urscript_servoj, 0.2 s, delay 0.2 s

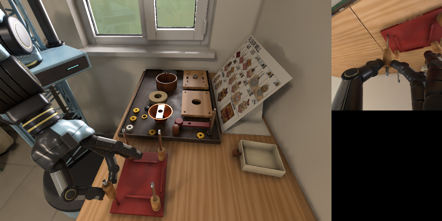R joints 35 29 24 131 -4 -10 -107, 685 -98 987, 57 5 -82, -9 100 0, 17, tips 0 -20 176, 30 98 176, 0 20 178, -30 98 176. Torso joints 555. Camera 912 -141 1364, -46 60 -66, 81 59 -3
servoj([0.6080, 0.4999, 0.4269, 2.2809, -0.0773, -0.1761, -1.8652])
rq_move(227)
set_thumb([0.000, -0.020, 0.176])
set_index([0.030, 0.098, 0.176])
set_middle([0.000, 0.020, 0.178])
set_ring([-0.030, 0.098, 0.176])
set_torso([0.555])

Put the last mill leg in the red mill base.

servoj([0.5921, 0.5220, 0.4089, 2.2832, -0.0780, -0.2027, -1.8691])
rq_move(252)
set_thumb([0.000, -0.010, 0.171])
set_middle([0.000, 0.002, 0.171])
